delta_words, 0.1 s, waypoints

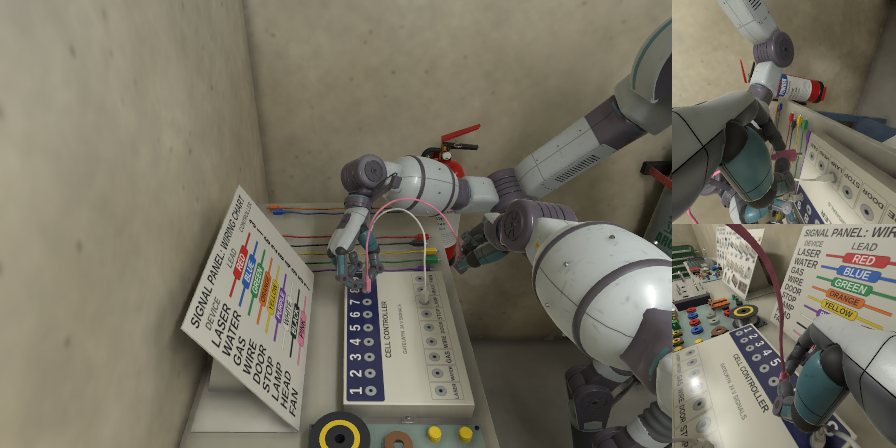R 43 675 754, 34 83 -45, -78 -2 -63, 1, tips 24 43 133, 27 72 135, 9 56 79. L 227 594 736, -58 77 27, -42 0 -91, 1, tips 24 -42 133, 27 -72 136, 9 -56 79. Base. Camera 761, -2 56 83, 100 3 0

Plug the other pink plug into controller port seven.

R right 1 down 3 near 1 close 1t501507497i501492496m500500500 L right 1 tipaway 0 close 1t501494498i501506497m500500500 B500500500
